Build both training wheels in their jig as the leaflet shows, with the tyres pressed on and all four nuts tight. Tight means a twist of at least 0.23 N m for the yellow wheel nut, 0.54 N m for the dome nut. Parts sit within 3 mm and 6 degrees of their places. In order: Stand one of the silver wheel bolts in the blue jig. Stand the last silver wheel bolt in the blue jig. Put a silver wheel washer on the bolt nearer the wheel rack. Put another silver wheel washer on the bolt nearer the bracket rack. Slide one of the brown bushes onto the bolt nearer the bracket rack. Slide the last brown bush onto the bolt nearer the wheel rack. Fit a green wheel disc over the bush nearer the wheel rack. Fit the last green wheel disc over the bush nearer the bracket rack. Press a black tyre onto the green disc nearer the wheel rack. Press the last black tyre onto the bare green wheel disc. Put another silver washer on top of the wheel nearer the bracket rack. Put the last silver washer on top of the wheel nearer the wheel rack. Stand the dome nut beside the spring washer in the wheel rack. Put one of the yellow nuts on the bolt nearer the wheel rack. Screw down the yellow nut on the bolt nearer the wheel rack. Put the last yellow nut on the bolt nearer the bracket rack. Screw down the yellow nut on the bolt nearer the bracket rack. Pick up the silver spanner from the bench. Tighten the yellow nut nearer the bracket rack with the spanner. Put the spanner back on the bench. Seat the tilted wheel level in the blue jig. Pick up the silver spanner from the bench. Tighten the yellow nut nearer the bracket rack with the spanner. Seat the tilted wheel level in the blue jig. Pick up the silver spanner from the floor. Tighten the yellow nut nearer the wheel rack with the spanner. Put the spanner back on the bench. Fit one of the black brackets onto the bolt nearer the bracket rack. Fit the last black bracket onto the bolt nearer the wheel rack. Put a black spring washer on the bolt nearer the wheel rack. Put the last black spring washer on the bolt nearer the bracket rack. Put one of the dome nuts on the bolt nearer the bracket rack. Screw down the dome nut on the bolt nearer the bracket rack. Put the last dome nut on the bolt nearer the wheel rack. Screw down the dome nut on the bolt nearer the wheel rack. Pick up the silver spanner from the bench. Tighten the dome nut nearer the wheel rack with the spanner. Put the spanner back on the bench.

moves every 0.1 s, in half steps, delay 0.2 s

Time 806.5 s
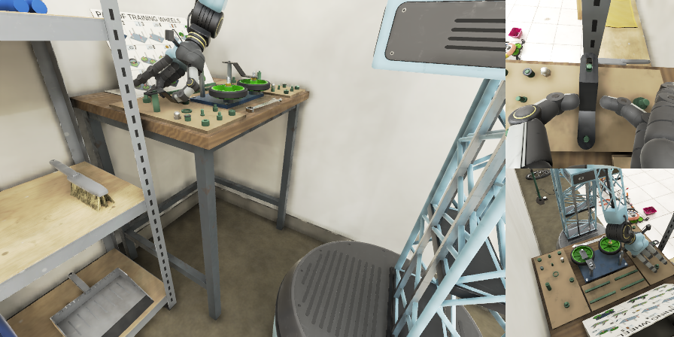C529 R440541435462574445417498555030t500472658i530621660m500525660r470624657e518391444

Rm500495500
Rm500495500
Rm500498500
Rt500504499i500503497m500498499r500499501
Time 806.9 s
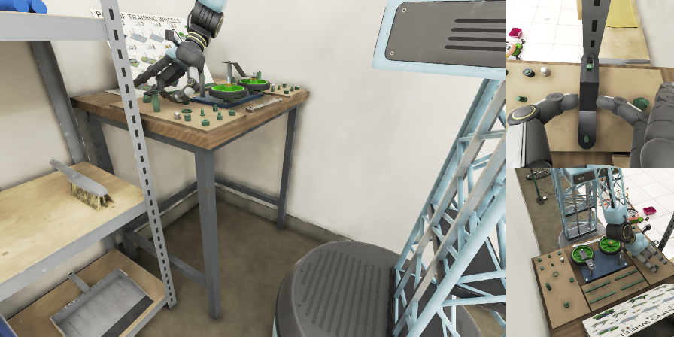C529 R440541436462574445417498555027t500470659i530621661m500520660r470624657e518390444

Rt500506498i500499500m500497497r500494505
Ri500496503r500493506
Rt500505499i500496503m500496499r500492506
Ri500498501m500496499r500492506
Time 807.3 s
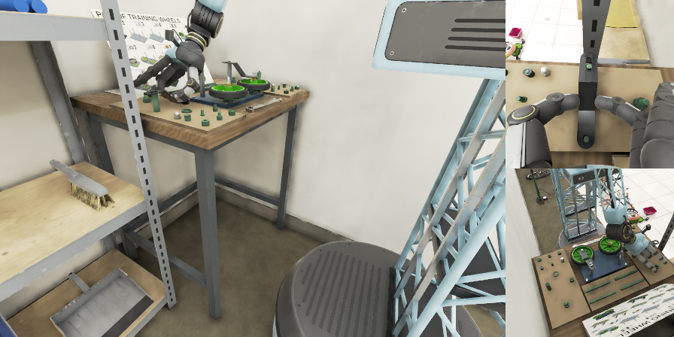C529 R440541436462574445417498555022t500473657i530616664m500518659r470620661e518390444

Rr500492506
Rt500503499i500502499m500495498r500492505
Rr500493505
hold
